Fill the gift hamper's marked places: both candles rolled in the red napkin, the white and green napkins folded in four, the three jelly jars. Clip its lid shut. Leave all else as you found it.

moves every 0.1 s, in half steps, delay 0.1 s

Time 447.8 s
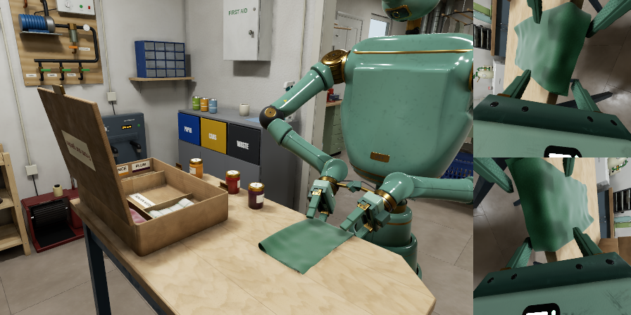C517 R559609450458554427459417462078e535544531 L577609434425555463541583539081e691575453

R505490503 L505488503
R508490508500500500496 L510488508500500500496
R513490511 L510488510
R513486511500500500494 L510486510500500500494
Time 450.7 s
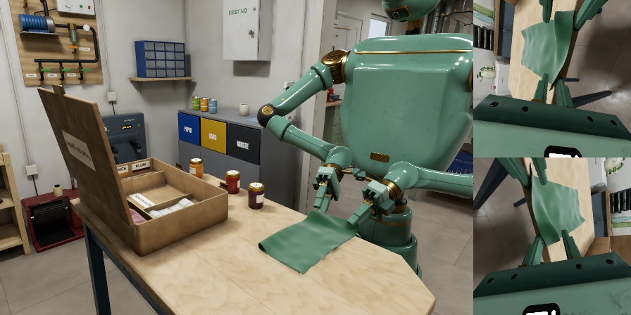C517 R564600454458554427459417462038e533543534 L581602437425554463541583539016e694575455

R508496506 L505508503
R507498505 L505506503500500500495
R505498505 L502504502
R505496505
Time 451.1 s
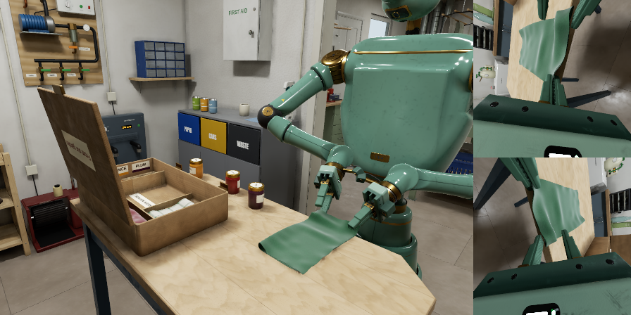C517 R565599455458554427459417462038e534544535 L581604438425554463541583539002e695575455

hold
hold
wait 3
R504496501
R504492501
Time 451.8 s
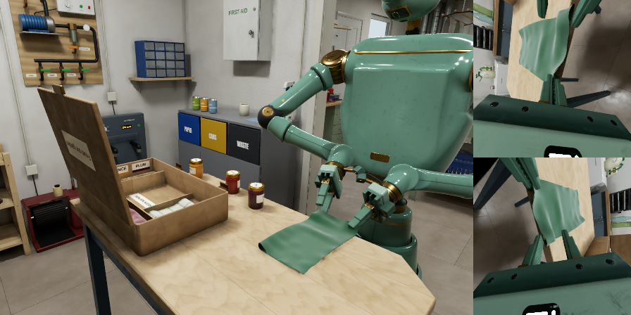C517 R566599456458554427459417462038e534544536 L581604438425554463541583539002e695575455

R504490501502500500500
R500490500
R497488497
R495488497
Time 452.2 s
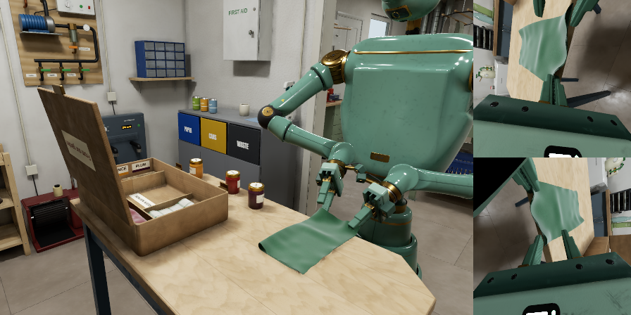C517 R566597456458555428459417462038e534544536 L581604438425554463541583539002e695575455

R497490497
R497494497500500500503
R497498497
R495502495500500500495e496492493
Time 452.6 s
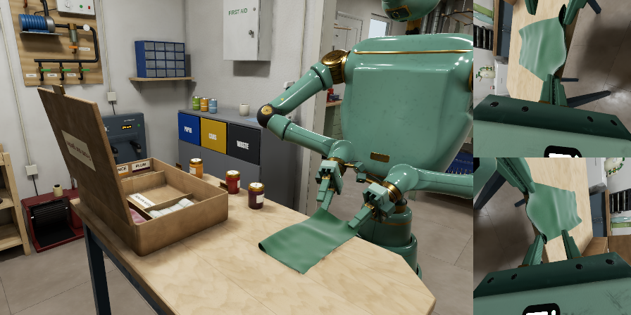C517 R566595455458555428459418461039e533543536 L581604438425554463541583539002e695575455

R492504494
R492506494
R494508493
R494508493500500500496
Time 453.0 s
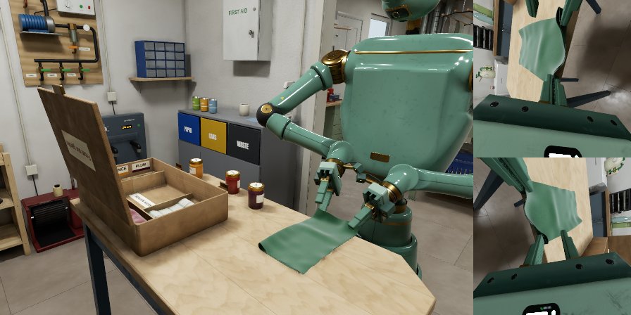C517 R564596454458555428459418461034e532542534 L581604438425554463541583539002e695574455

R494508493
R493508495
R495506497
hold
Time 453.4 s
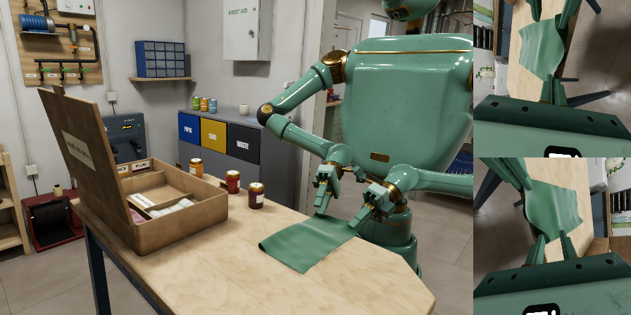C517 R563598453458555428459417462030e532542534 L581604438425554463541583539002e695574455

hold
R500500500500500500503
hold
R500500500500500500495
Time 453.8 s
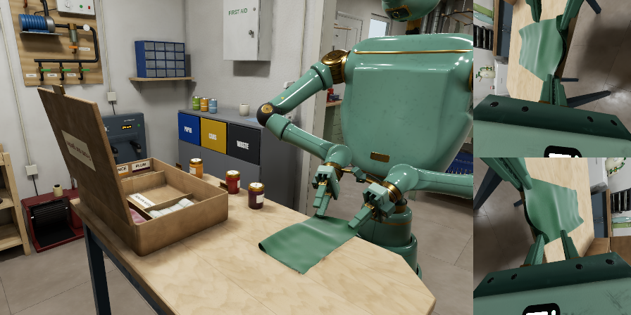C517 R562599453458555428459418462033e533542534 L581604438425554463541583539002e695574455

hold
hold
hold
R500498500
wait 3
R500500502498500500506
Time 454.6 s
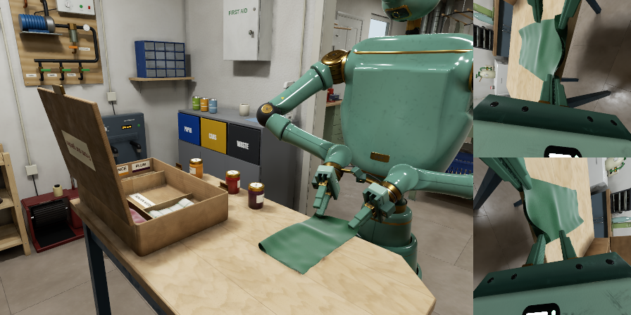C517 R562598452458555428459418461028e532542534 L581604438425554463541583539002e695574455

R501500504498500500512
R501500504
R501500504500498500504
R501504504
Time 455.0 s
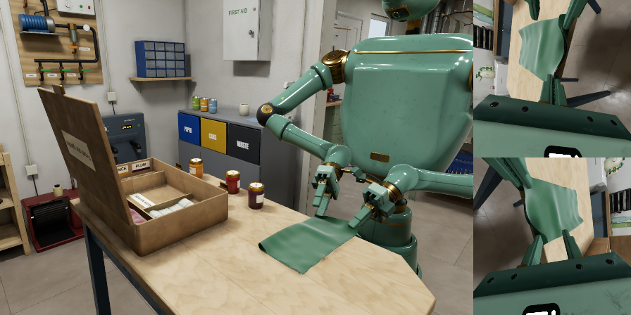C517 R562598453458554427459417462044e533542534 L581604438425554463541583539002e695574455

R500504502
R502506500
R502506500
hold
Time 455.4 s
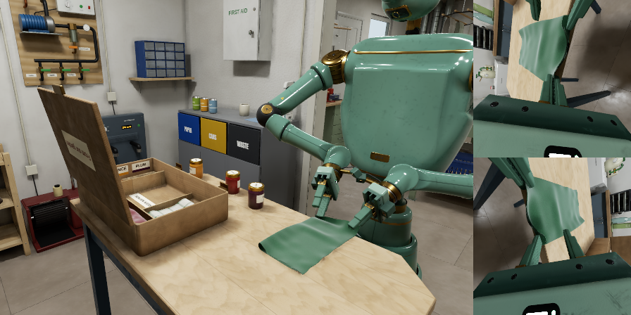C517 R563600453459554427459417462044e532542534 L581604438425554463541583539002e695574455

hold
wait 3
R502498500500502500500
R504496499
R504494501
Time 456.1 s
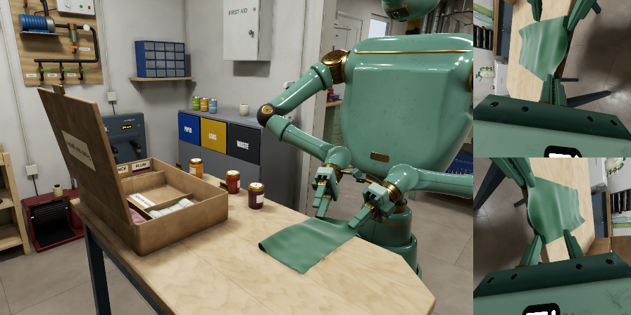C517 R563600453458554427459417462044e533542534 L581604438425554463541583539002e695574455

R505494503500500502503
R505494505
R507494505500500500493
R505496505
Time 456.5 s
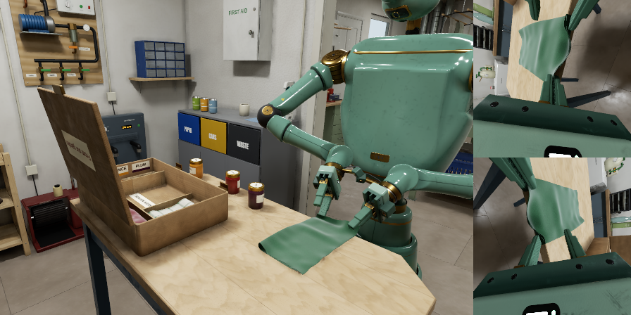C517 R564599454458554428459417462040e533543535 L581604438425554463541583539002e695574455

R505500505
R505500505
R505500503
R502500502
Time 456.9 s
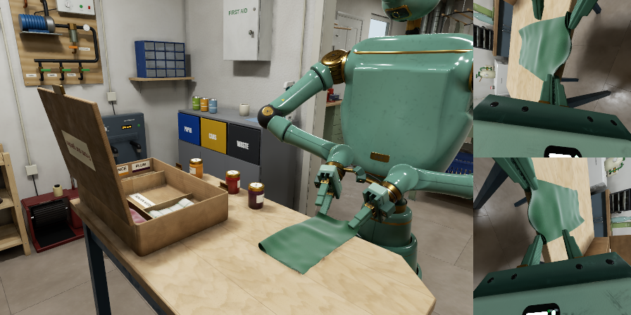C517 R565599455458554428459417462040e534544535 L581604438425554463541583539002e695574455

R500502500498500500503
R500500500498500500496
hold
hold
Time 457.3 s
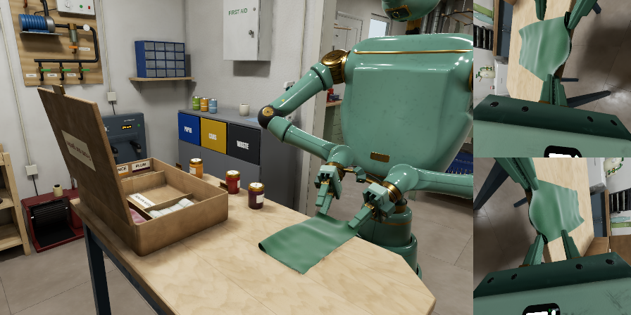C517 R565599455458554427459417463036e534544535 L581604438425554463541583539002e695574455

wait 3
R500502502502500500500
R501506504502500500492e497496495
R501508504
R503510503500500500490
R505510503
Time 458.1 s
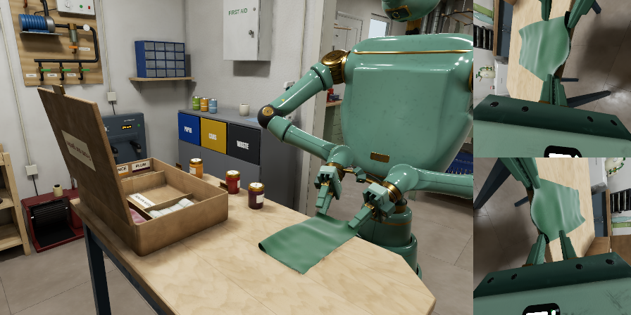C517 R565600455458554427459417462018e534544535 L581604438425554463541583539002e695575455

R505510505500500500491
R505508505
R503508503
R502504502
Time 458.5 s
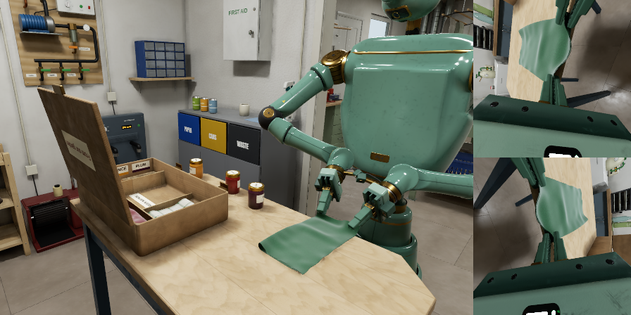C517 R566602456458554428459417462008e534545535 L581604438425554463541583539002e695575455

hold
hold
R500500500500500500492
hold
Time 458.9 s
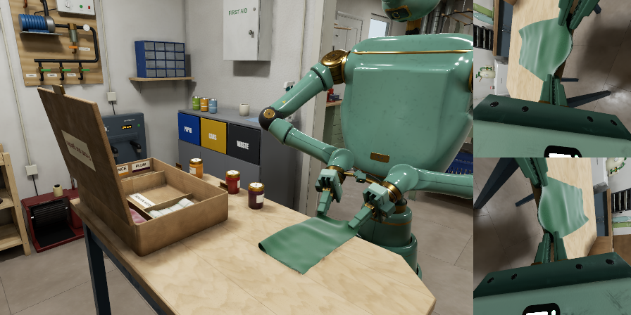C517 R566603456458554427459417462008e535545535 L581604438425554463541583539002e695575455

hold
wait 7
R500496500502500498500 L500496502
R500492502 L500494502502500498500
R500486502502500498500 L498490500
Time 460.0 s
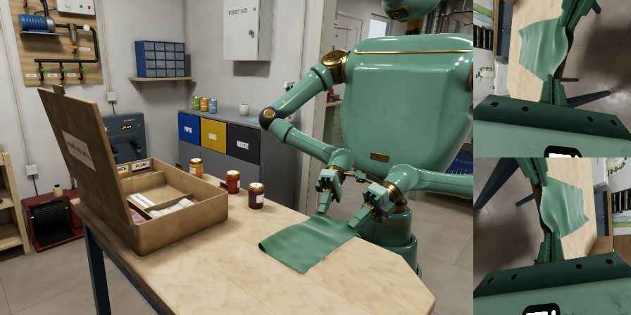C517 R566602456458555428458418462002e535545535 L581604438425554463541583539002e695575455

R500482500502500498500 L498484498502500498500
R500478500503500497500 L498480500503500495500
R500476500503500497500 L498478498503500495500
R498474500503500495500 L498476498503500495500
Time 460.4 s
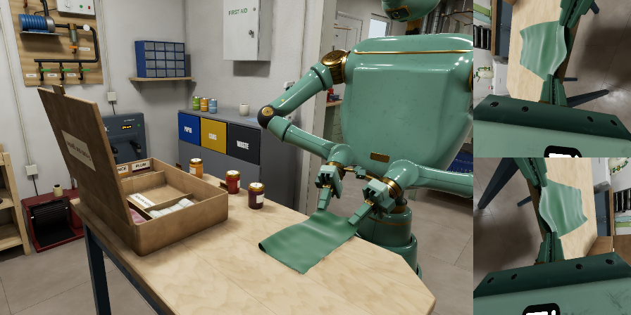C517 R566599457459557429457419460002e533544536 L581601438426557464543581540002e694575455

R496472499505500495500 L498474498503500495500
R495470497505500495500e487478495 L498470498505500495500
R497468497507500494500e486476493 L495470497506500492500
R495466495507502494500e486476493 L495468495506500492500
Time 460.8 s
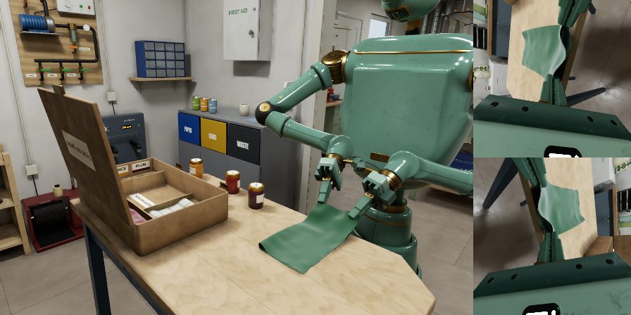C517 R565593456461560430454422458002e531540536 L581595437428560466546578542002e692575455

R492466494507502494500 L493468495505498493500
R490466492507502494500 L492468494505498493500
R490470494507500494500 L493470495505498493500
R492476494505500495500 L495476495505500495500
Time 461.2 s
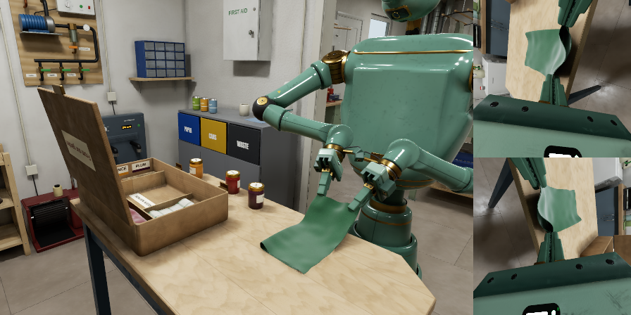C517 R564586455463565434450426454002e528535535 L579589436432565468549574546002e685576457

R497482495 L497484497
R499490496 L500490498502500498500
L500496500
hold
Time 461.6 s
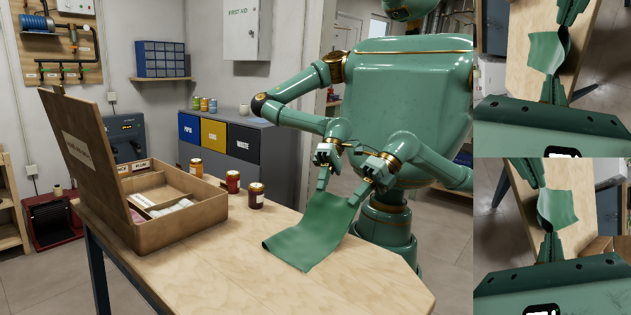C517 R563583454465568436449428453002e527533534 L578585436433568469551571547002e681577458

hold
hold
hold
Le503496458
Le504490415
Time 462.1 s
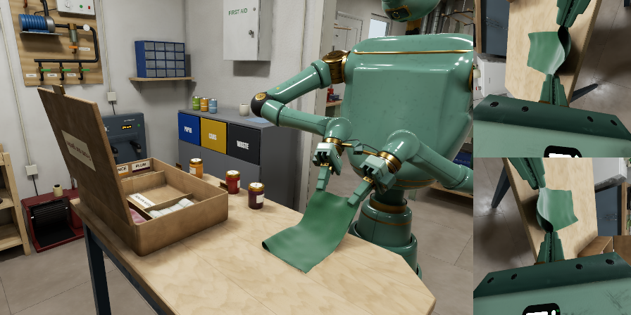C517 R563583454465568435449428453002e527532534 L578585436434568469551571548002e681577458

Le500482398
L500500500e494476399
R500500502 Le488470400
Le484464403
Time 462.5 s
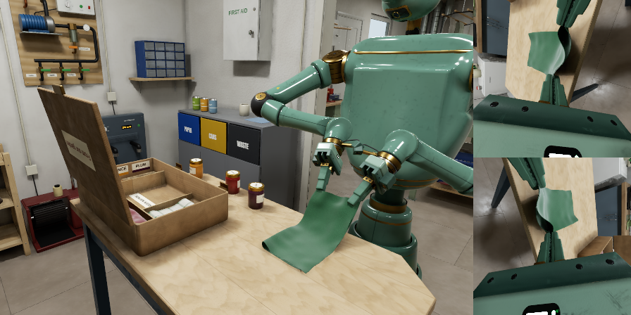C517 R563583454465568435449428453002e527532534 L578585436434568469551572547002e681573439

Le480458410
Le475454415
Le472450420
Le467446425
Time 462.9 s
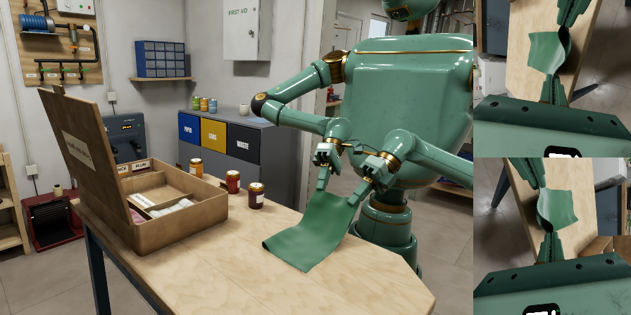C517 R563583454465568435449428453002e527532534 L578585436434568469551572547002e677565421

R500496500502500500500 L500498498e468448438
R497490497 L497492497502500498500e475464461
R494484493503500497500 L494482493503500497500
R490476492505500495500 L492472490505500495500
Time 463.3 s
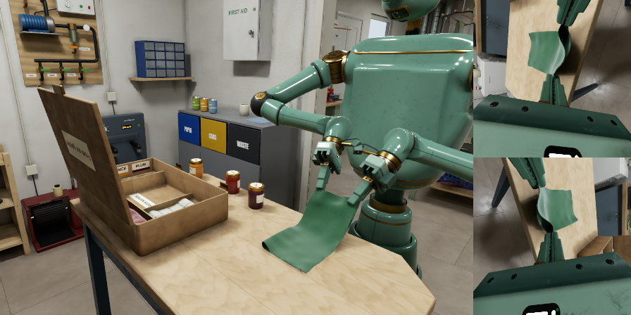C517 R562581453465569437448429452002e526531534 L578584435434569469552571548002e671555408

R485468489507502494500 L488468484505500493500
R482462484507502494500 L483462481505498493500
R479458480508500492500 L481456480506498492500
R479454478508500492500 L479452480508498492500
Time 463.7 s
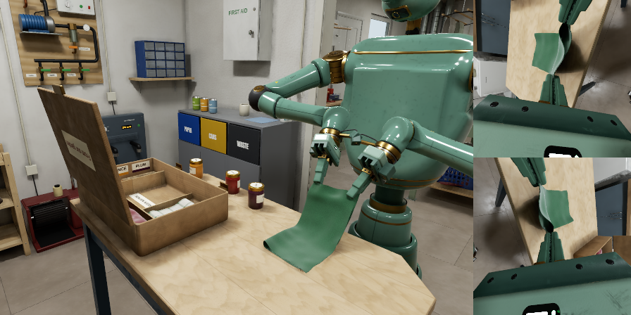C517 R559574450468574440445434449002e524524532 L575576431438573472555566552002e666552405

R477454479508502492500e487450487 L479454480508500492500
R477454479508502492500 L479454478506500492500
R477452479508500492500 L478452476506498492500
R476452477507500494500 L476452477506498490500
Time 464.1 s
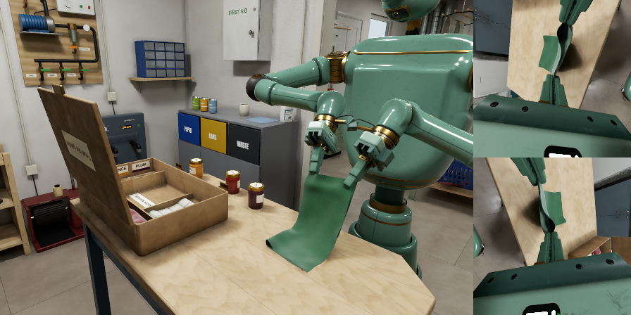C517 R554565446471578445441440446002e522517530 L571567427442578475558561555002e661548403

R474454475507502494500 L472452477506500490500
R471454472506502492500 L470452474506500492500
R469452470508500492500 L469452470506500492500e465452483
R467452471508500492500 L469452470506500492500e467444481
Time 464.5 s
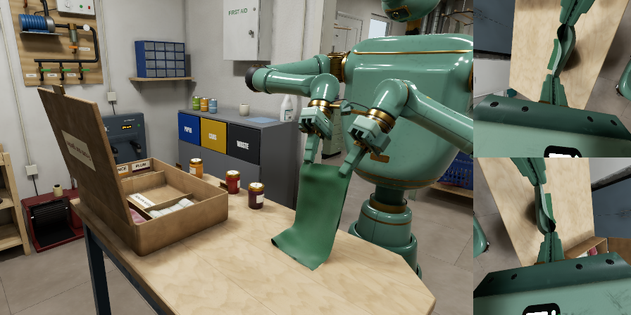C517 R549556440475583449438446443002e521508528 L565558421447582479561554558002e653541400

R467452471506500492500 L469452472506498492500
R469452472507500494500 L472452474506498492500
R474452475507500494500 L476452475506500492500
R479450480507502494500 L481450478505500493500
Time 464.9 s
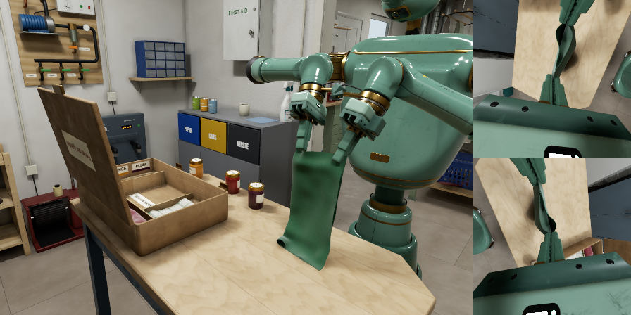C517 R542546434479587454436453440002e521501525 L558548416453586483564547561002e646530397

R482450484507502494500 L484450485505500493500
R485452487507500494500 L487452489505500493500
R485452489505500495500 L490452490505500495500
R488452490505500495500 L490452490505500495500
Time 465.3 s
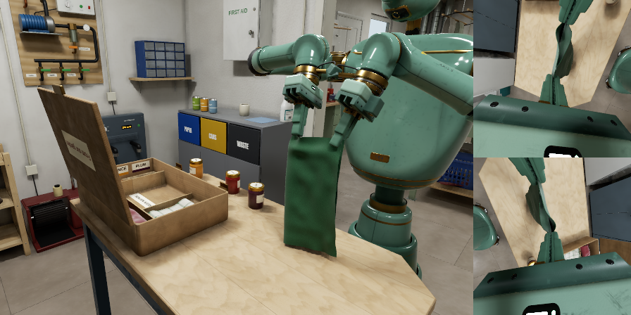C517 R538536431483589459433459438002e523495522 L555538412457589486566542562002e640521397

R490454490505500495500 L490452492505500495500
R490454492505502497500 L492452492503498495500
R490452492505502497500 L492452492503498495500
R492454494505500497500 L494454493503500495500
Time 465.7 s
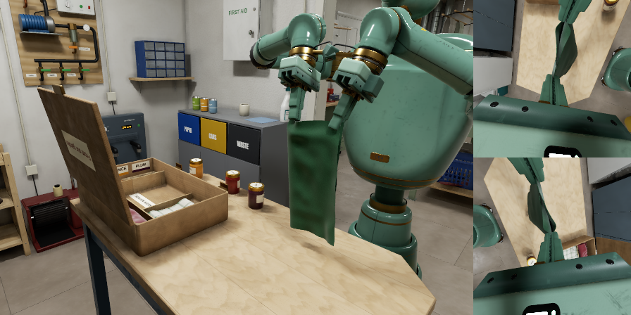C517 R535526429486592462431463437002e524489519 L553528410461591488567537564002e636512396

R495454495505500495500 L495456495505500495500
R497458497505500495500 L497460497503500495500
R498464498 L498464498503500495500
R498472498504500499500 L500472500
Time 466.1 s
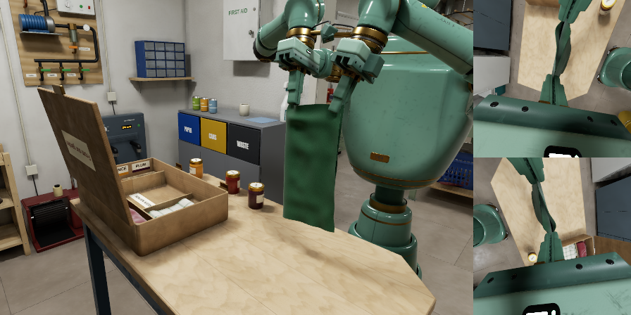C517 R534517427489593466430468436002e527483516 L552519409464593491569533565002e634503397

R500480500 L502478502502500498500
Le495496503
hold
R500498500500500498500 L500500500
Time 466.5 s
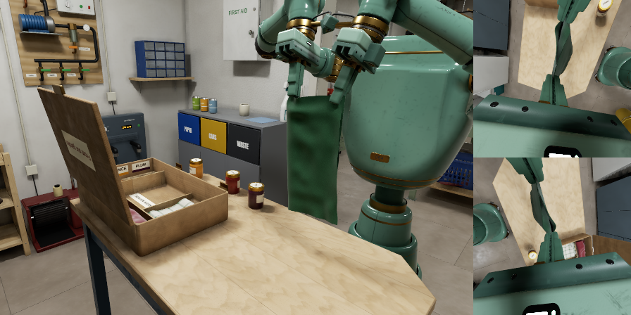C517 R534514427489594467430469435002e528480515 L552516409465594492569531565002e632500398

R500498500 L500498500
hold
hold
hold
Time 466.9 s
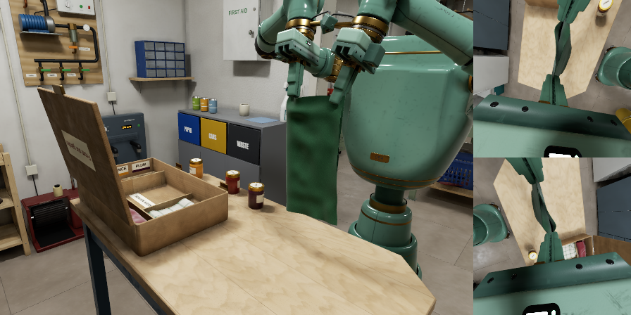C517 R534514427490594467430470435002e528481515 L552516409465594492569531565002e632500398

hold
hold
hold
hold
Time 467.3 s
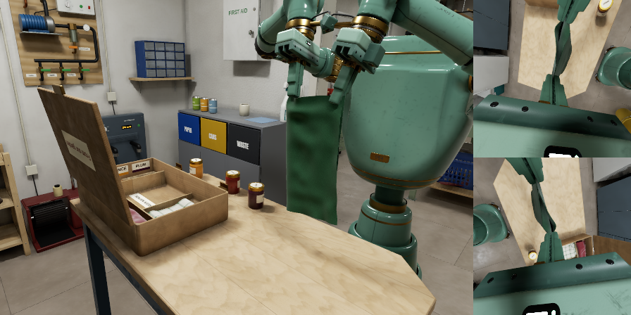C517 R534514427490594467430470435002e528481515 L552516409465594492569531565002e632500398

hold
hold
B501498500
B503495499
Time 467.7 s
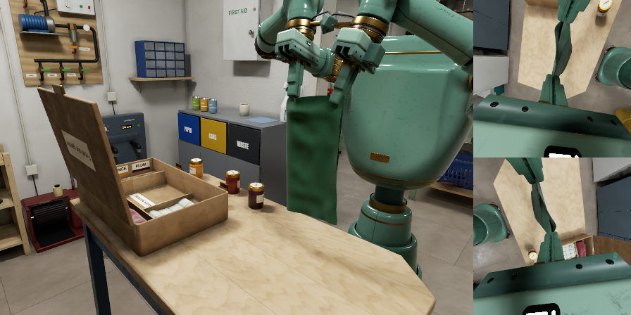C517 R534514427490594467430470435002e528481515 L552516409465594492569531565002e632500398

B505490498
B508486498
B510482498
B512478497
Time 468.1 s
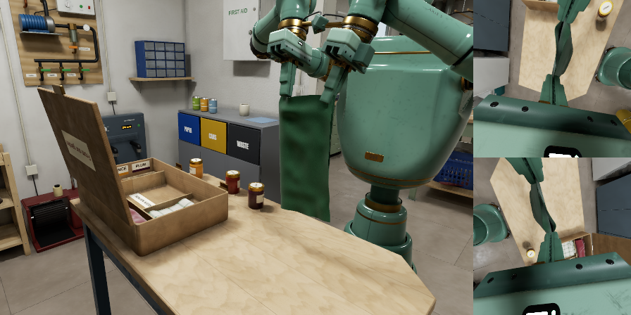C517 R529514429490594467430469436002e524481517 L547516411465593492569531565002e628500399

B514473496
B516470496
B518467495
B520464494
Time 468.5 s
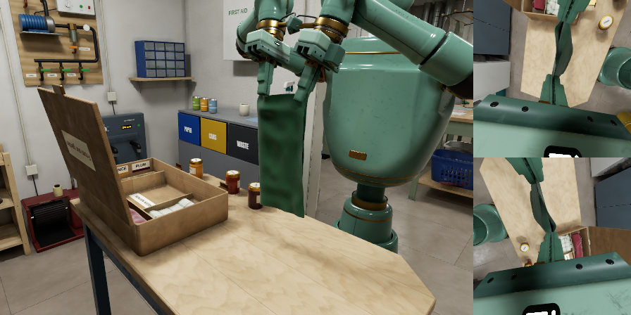C517 R515514435489594467429469436002e512481522 L533516416465593493570531564002e615500404

B522461494
B523459494
B523457494
B524455494
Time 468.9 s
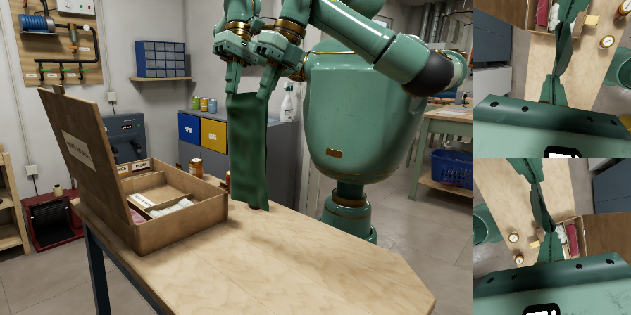C517 R496514443489594467428470438002e495481530 L513516424465594493571531563002e596500410

B525454494
B525454493
B525454493
B525454493
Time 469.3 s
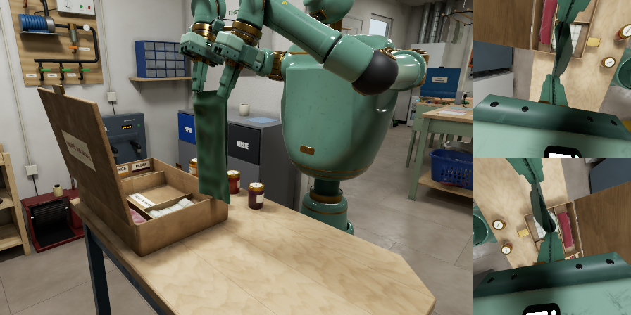C517 R474514453488594467427470439002e475481539 L491516434465594494572531562002e573500418

B525454493
B525455494
B524457494
B522459494
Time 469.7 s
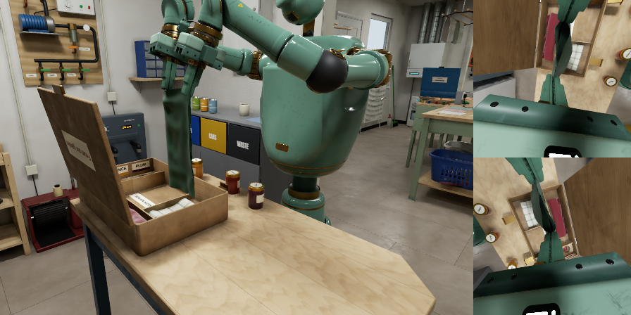C517 R452514463488594467426470440002e455481550 L469516444465594494574531560002e551500426

B521461494
B520463495
B519466495
B517470496
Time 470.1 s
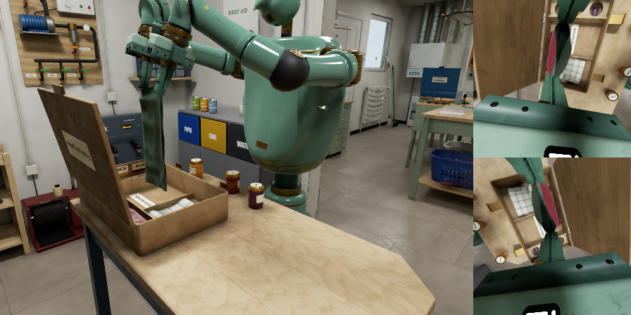C517 R434514472487594468425470442002e438481559 L450516452465594495575531559002e531500434

B515473496
B512477496
B510481497
B508485498
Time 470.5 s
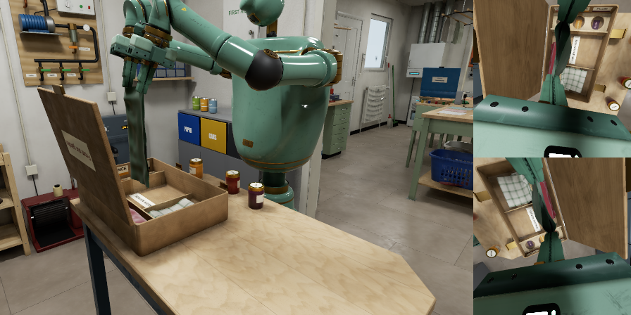C517 R422514478487594468424470443002e426481565 L438516458465594496575531558002e518500439

B506490499
B503494499
hold
hold
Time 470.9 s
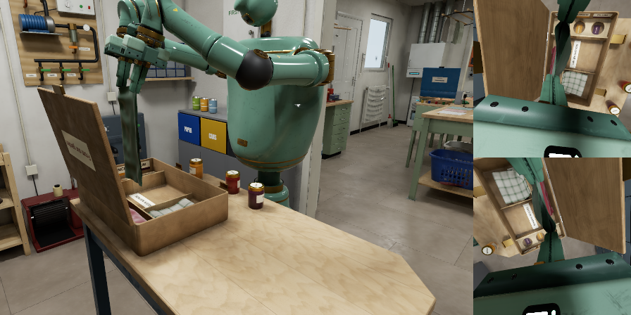C517 R417514480487594468424470443002e421481568 L433516460465594496575531558002e512500441

hold
hold
hold
hold
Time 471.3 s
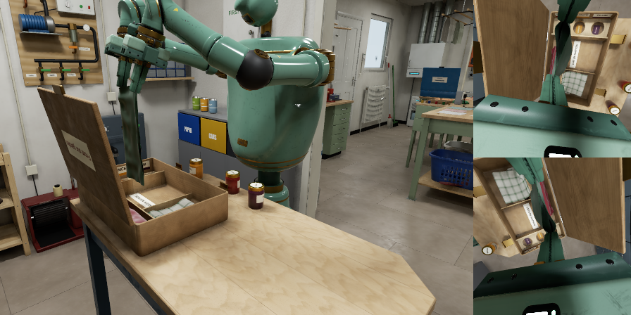C517 R418514480487594468424470443002e421481568 L434516460465594496575531558002e512500442

hold
hold
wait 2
R500502502 L500502502
R500506500502498498500 L500508502502498498500
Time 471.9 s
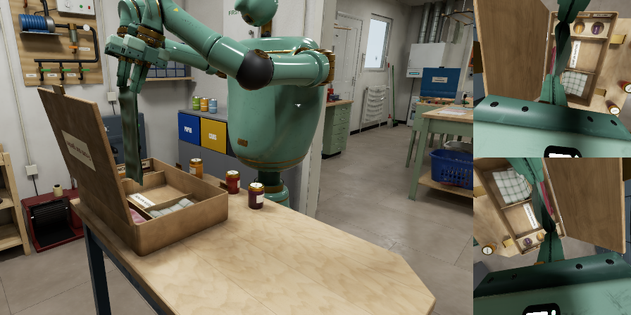C517 R418514480487594468424470443002e421481568 L434516461465594496575531558002e512500442

R498510500503498497500 L503514503503498495500
R498512500503496495500 L503518503503498495500
R498516502503496495500 L501520504503496495500
R497518503505496495500 L501522506505496495500
